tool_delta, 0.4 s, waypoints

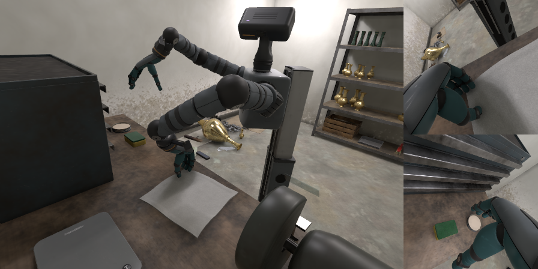R -221 211 890, 0 100 0, -100 0 5, 96, tips 15 -12 123, 21 106 124, 4 106 125, -13 107 122, -28 104 102. L -45 462 666, 0 100 0, -59 0 -80, 36, tips 15 -21 124, 21 -72 125, 4 -72 125, -12 -73 122, -28 -75 109. Camera 478, 2 42 91, 100 -4 0

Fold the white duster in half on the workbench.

R500501501 L500501504500500500497t500497500i500502500m500502501r500503500l500503500
